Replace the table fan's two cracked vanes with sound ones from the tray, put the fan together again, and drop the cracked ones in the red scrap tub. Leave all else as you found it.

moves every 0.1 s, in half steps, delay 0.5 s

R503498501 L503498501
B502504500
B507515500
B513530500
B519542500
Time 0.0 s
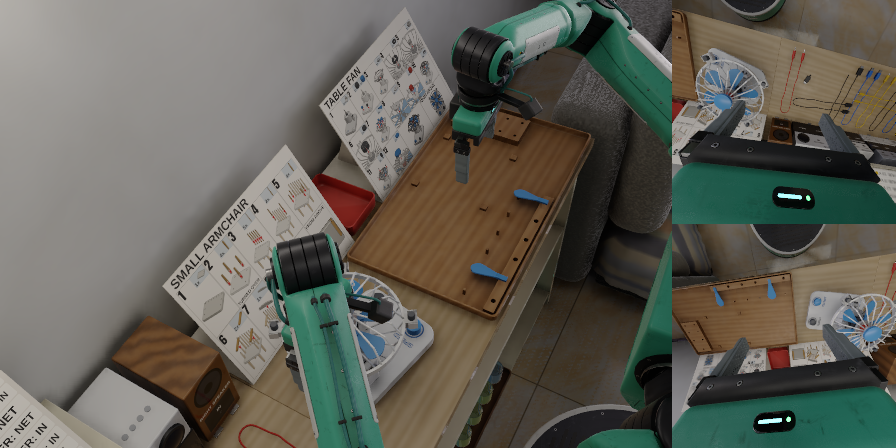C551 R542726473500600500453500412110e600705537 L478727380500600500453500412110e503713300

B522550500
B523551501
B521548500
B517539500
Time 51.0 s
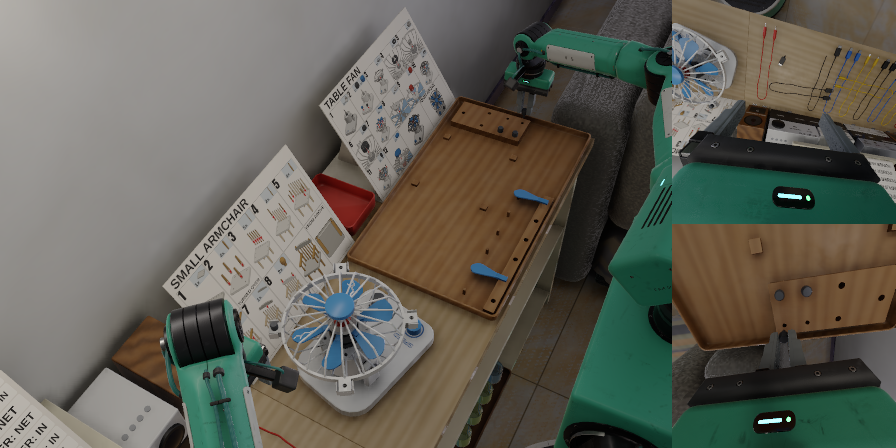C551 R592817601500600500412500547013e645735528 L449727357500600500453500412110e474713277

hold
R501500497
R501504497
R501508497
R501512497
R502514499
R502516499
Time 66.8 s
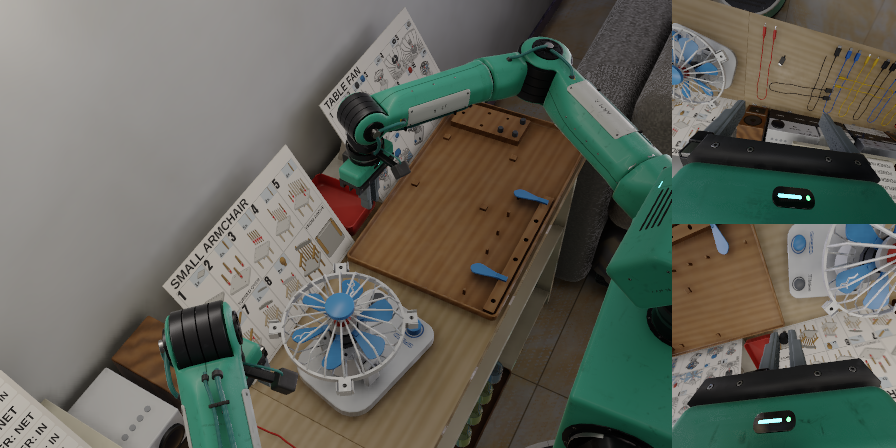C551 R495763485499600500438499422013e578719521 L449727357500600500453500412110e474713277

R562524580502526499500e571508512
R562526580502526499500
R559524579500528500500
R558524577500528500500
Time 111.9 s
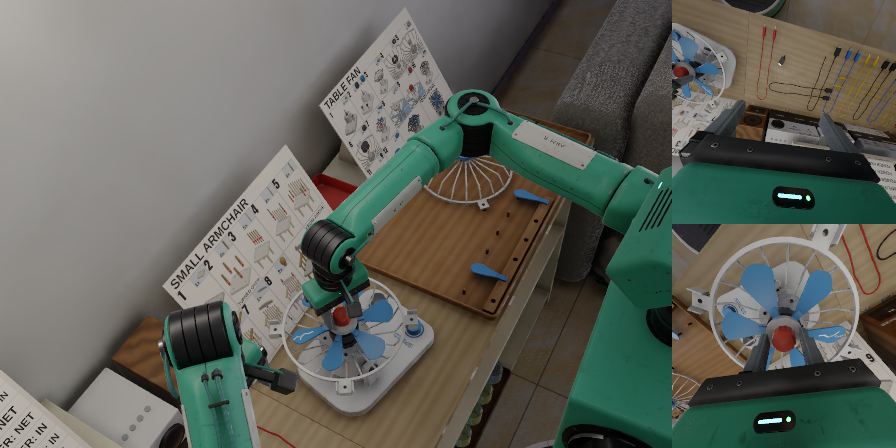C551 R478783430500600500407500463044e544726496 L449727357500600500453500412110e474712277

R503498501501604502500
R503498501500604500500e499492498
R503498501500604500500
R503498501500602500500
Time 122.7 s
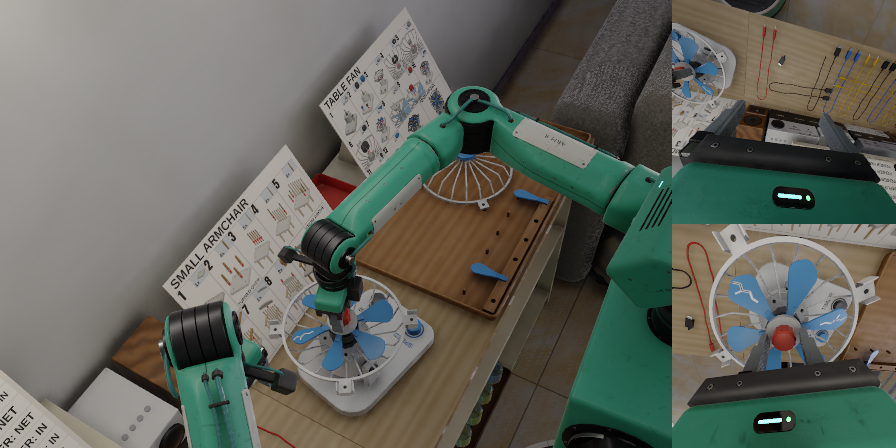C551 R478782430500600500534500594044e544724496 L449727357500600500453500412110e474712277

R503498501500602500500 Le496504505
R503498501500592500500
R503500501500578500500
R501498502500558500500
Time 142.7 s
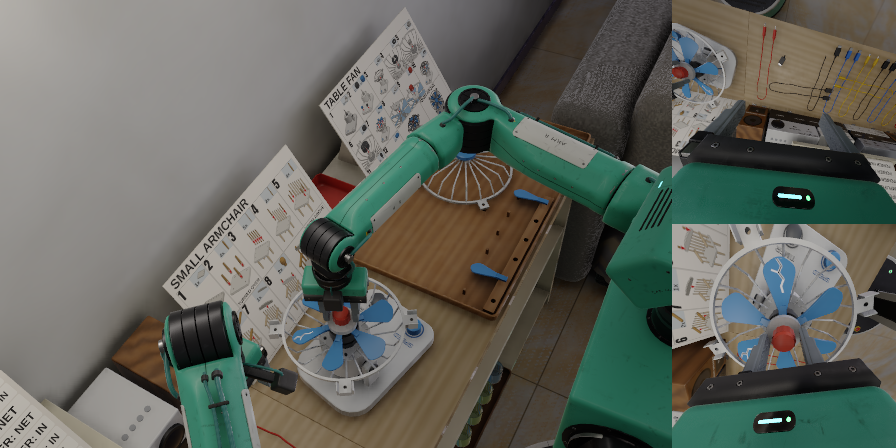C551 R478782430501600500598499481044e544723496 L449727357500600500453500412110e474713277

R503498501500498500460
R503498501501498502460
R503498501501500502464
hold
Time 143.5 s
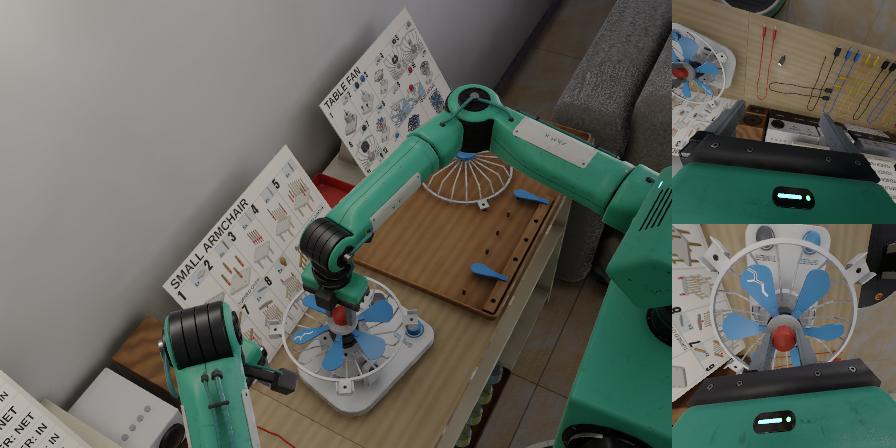C551 R478782430501600500588500452033e544723496 L449727357500600500453500412110e474713277

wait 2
R504496500500492500500
R503494501500484500500
R503494501500472500500
R504492502500464500500
R503492501500460500500
R503490501500454500500
R504492500500436500500
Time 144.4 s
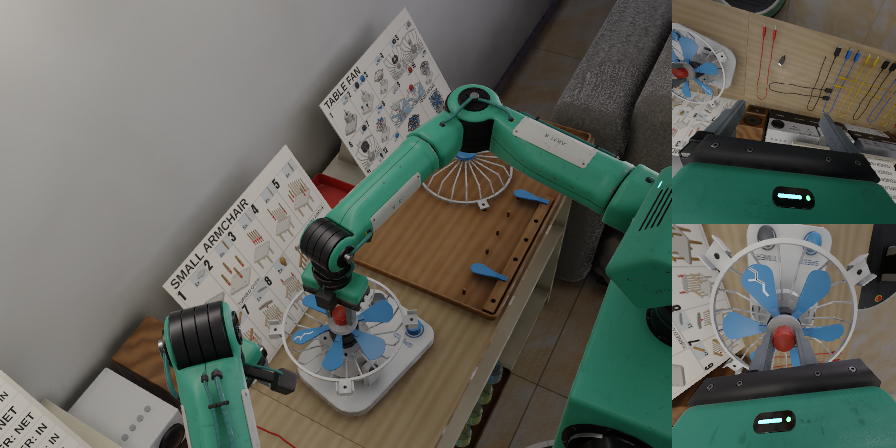C551 R478782430501600500589499455033e544723496 L449728357500600500453500412110e474713277

R504492500500416500500
R505492501500406500500
R504492502500406500500
R504492502500406500500
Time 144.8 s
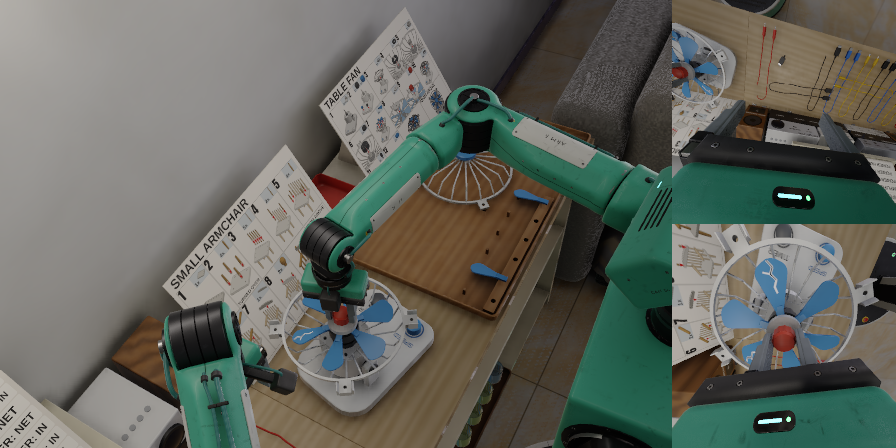C551 R478782430501600500599499485033e544723496 L449727357500600500453500412110e474713277

R504492502500406500500
R503492501500404500500e499496498
R503492501500406500500
R503492501500406500500
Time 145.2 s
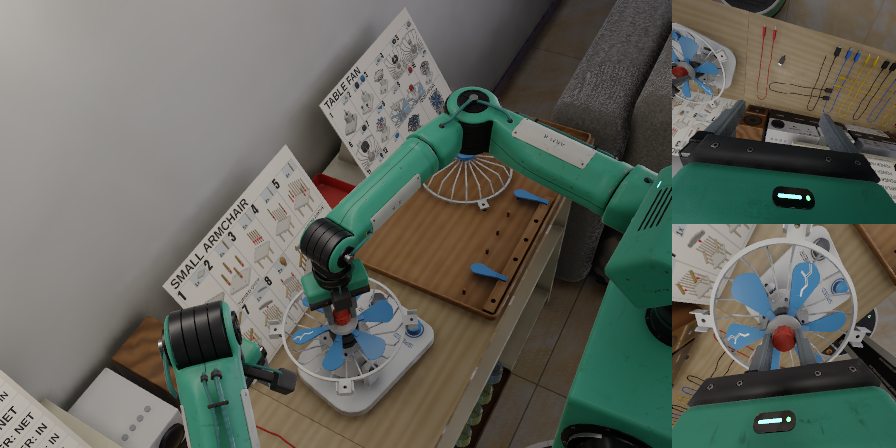C551 R478782430501600500588499548033e544725496 L449727357500600500453500412110e474713277

R503492501500406500500
R503492501500404500500
R503492501500406500500
R503492501500406500500
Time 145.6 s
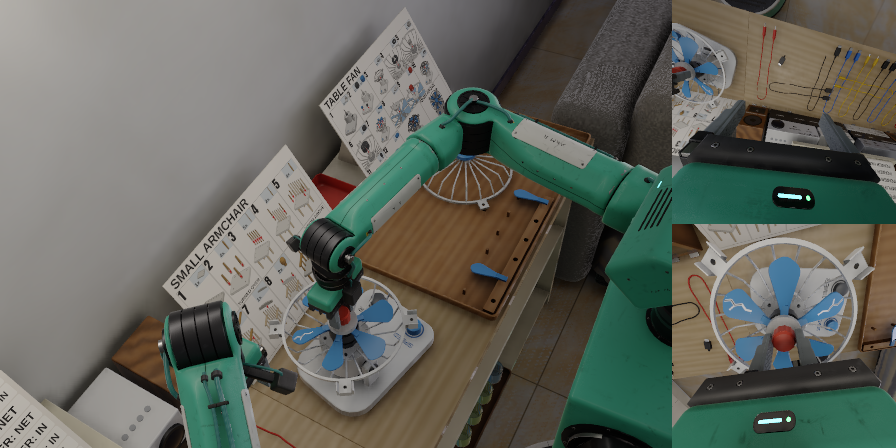C551 R478782430500600501537499593033e544724496 L449727357500600500453500412110e474713277

R503492501500406500500
R504496500500404500500
R504500500500404500500
R504500502500406500500
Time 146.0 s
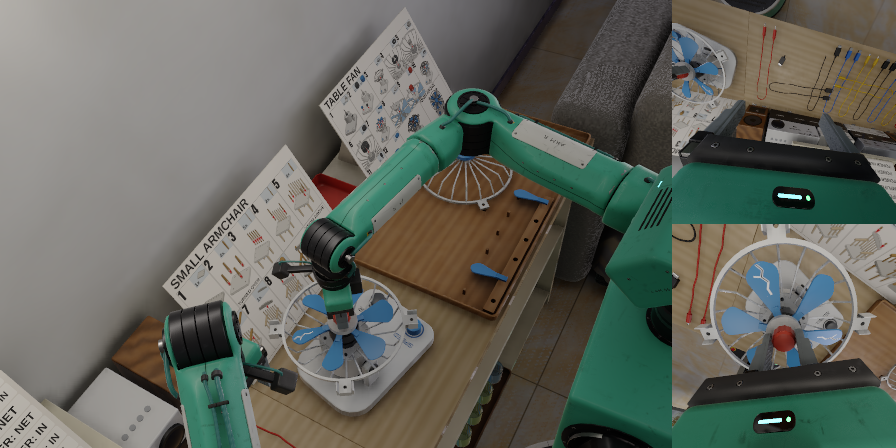C551 R478782430500600501469499595033e544726496 L449727357500600500453500412110e474713277

R503500501499406498500
R503500501499406498500
R503498501500406500500
R503498501501406502500
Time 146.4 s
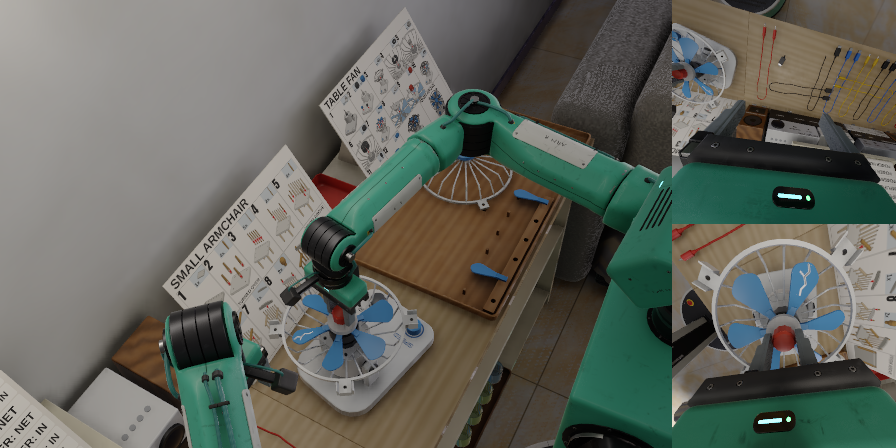C551 R478781430499600500415499553033e544726496 L449727357500600500453500412110e474713277

R503498501500406500500
R503498501500404500500
R504498500500406500500
R504498500500406500500
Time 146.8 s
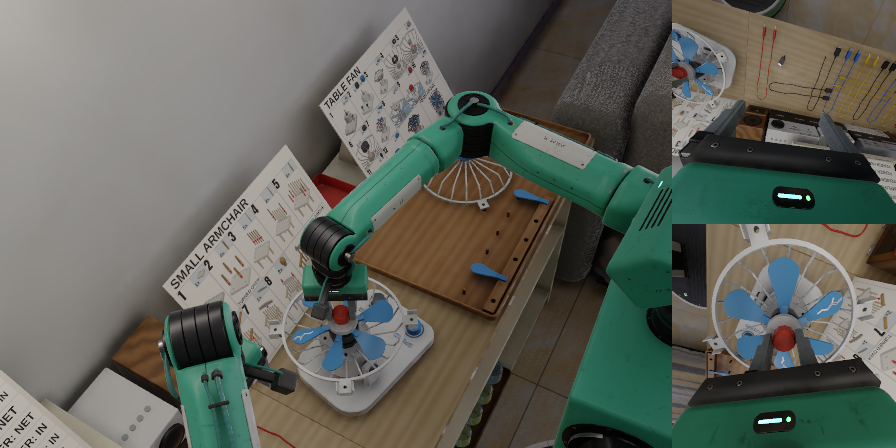C551 R478781430500600500401500487033e544727496 L449728357500600500453500412110e474713277

R503498501500406500500e499496498
R503498501500406500500
R503498501500404500500
R503498501500406500500
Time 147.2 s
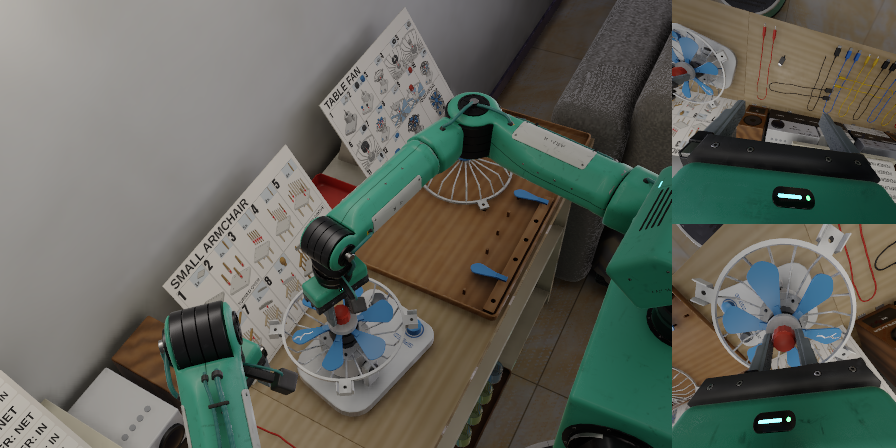C551 R478781430500600500426500432033e544728496 L449727357500600500453500412110e474713277

R503498501500410500500
R503498501500426500500
R503498501500446500500
R503498501500472500500
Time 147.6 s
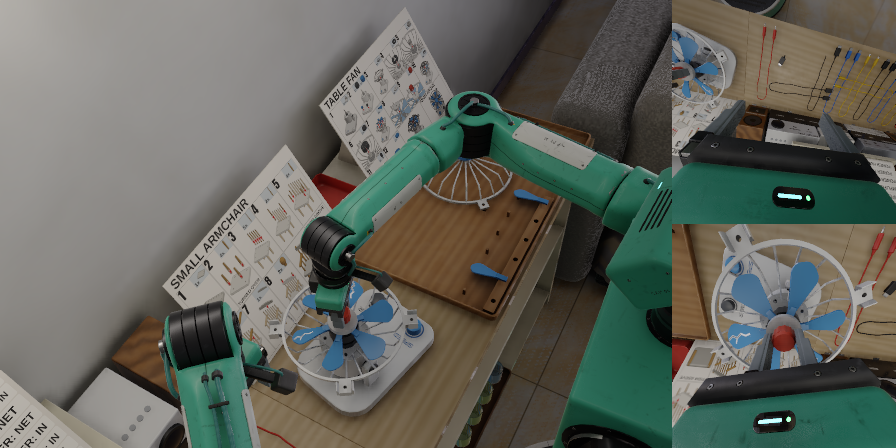C551 R478781430500600500495500400033e544727496 L449727357500600500453500412110e474713277

R503498501500490500500
hold
hold
R503492501
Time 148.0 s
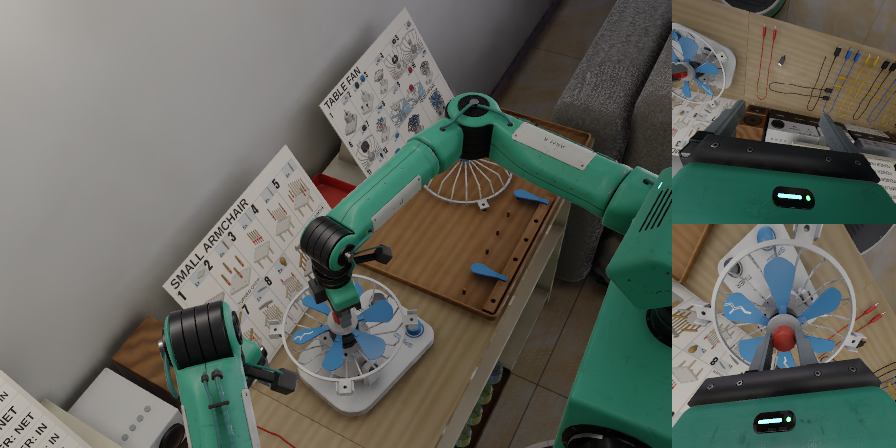C551 R478781430500600500545500410033e544728496 L449727357500600500453500412110e474713277

R503484501
R503472501
R503464501
R506456506
R513456515500504500500
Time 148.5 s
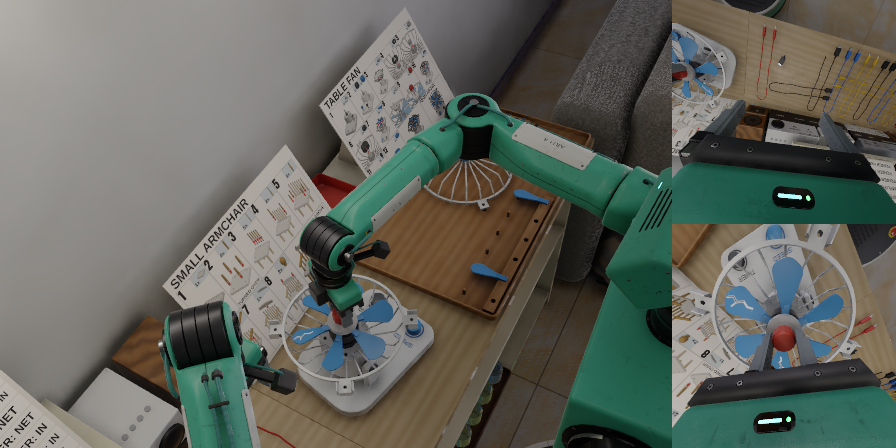C551 R478781430500600500552499415033e544728496 L449727357500600500453500412110e474713277

R529470534500516500500
R544488553500526500500
R555496568500530500500
R559498572500530500500
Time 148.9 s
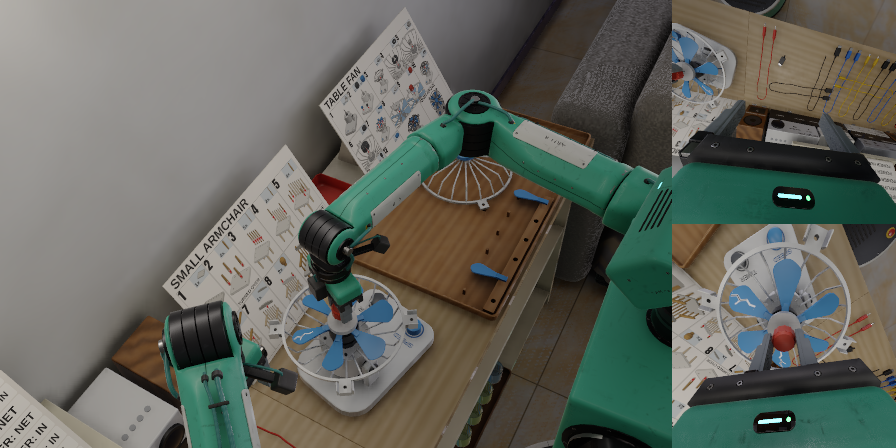C551 R478776430500600500552499414033e544726496 L449727357500600500453500412110e474713277

R558500573500532500500
R558500573500532500500e568498551
R558500573499532498500
R560500574500532500500
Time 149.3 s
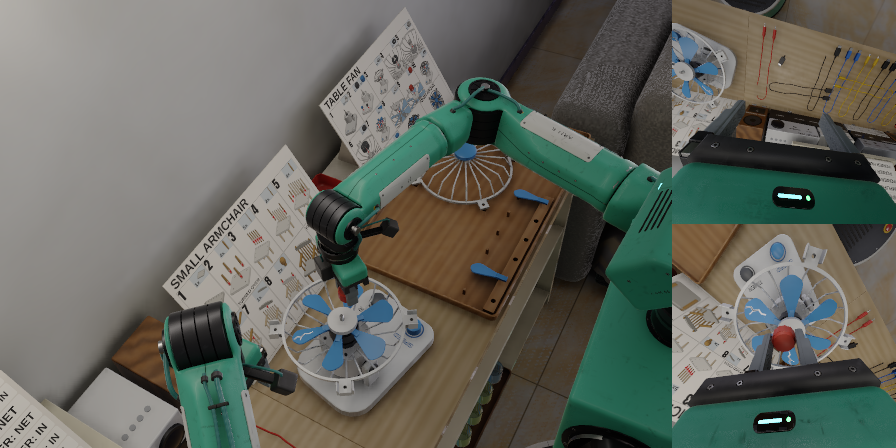C551 R484770439500600500540500408033e553723505 L449727357500600500453500412110e474713277

R558510570500532500500
R554516566500532500500
R546532561501530497500
R541546555501526497500
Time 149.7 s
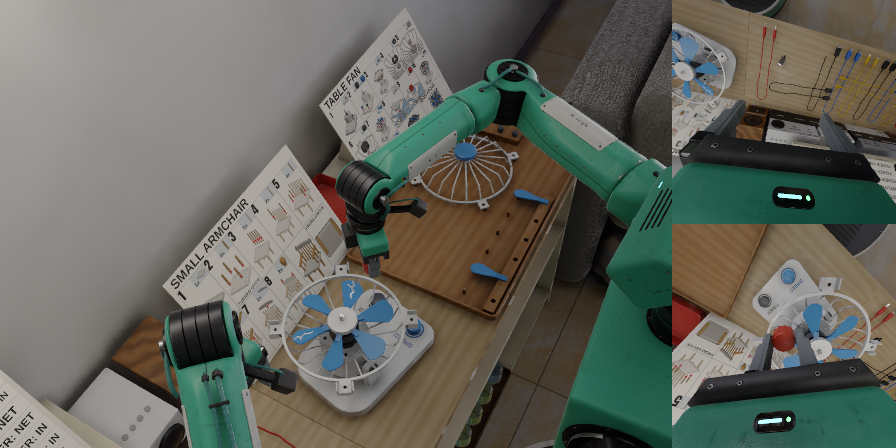C551 R496770454500600500518500402033e568723517 L449727357500600500453500412110e474712277

R537560548500524500500
R535570545500522500500
R533574541500522500500e544526512
R532574539500524500500
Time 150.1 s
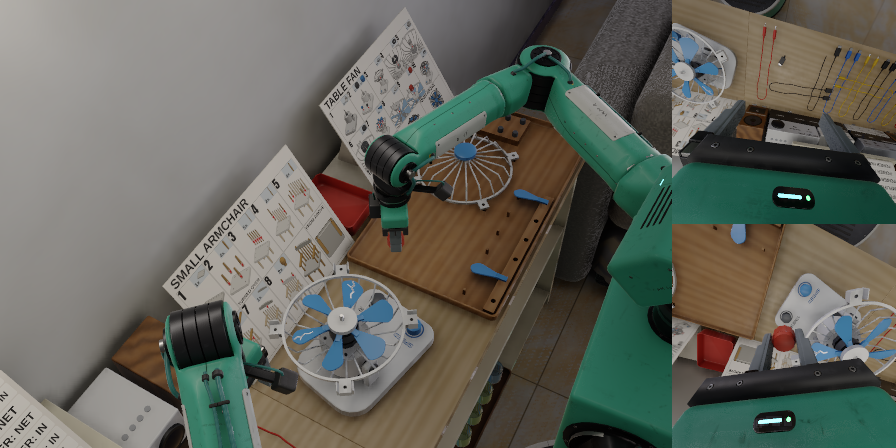C551 R506772467499600499497499400033e581725523 L449727357500600500453500412110e474713277

R533574541501524502500
R533572541501522502500
R529568539500522500500
R525566532500520500500
